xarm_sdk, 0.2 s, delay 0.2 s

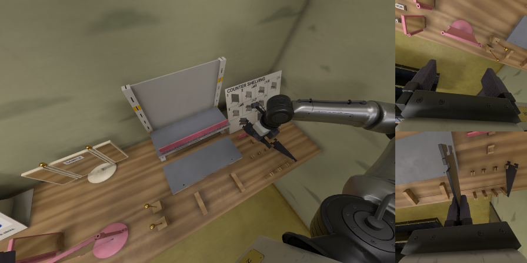R 300 -424 264, -1 0 -100, -14 -99 0, 3. L 351 340 439, 0 0 -100, 0 -100 0, 94. Head -35 58. Camera 216 -39 766, 43 -30 -85, -57 -82 0
right.set_servo_cartesian([300.2, -424.1, 264.0, 179.9, 0.4, -8.1])
right.set_gripper_position(23)
left.set_servo_cartesian([350.6, 340.4, 439.2, -180.0, 0.0, 0.0])
left.set_gripper_position(850)
head.move(-34.9, 58.0)

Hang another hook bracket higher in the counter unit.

right.set_servo_cartesian([340.8, -368.3, 294.8, 180.0, 0.4, -8.0])
right.set_gripper_position(3)
left.set_servo_cartesian([350.7, 340.4, 439.3, -180.0, 0.0, 0.0])
head.move(-34.8, 58.0)
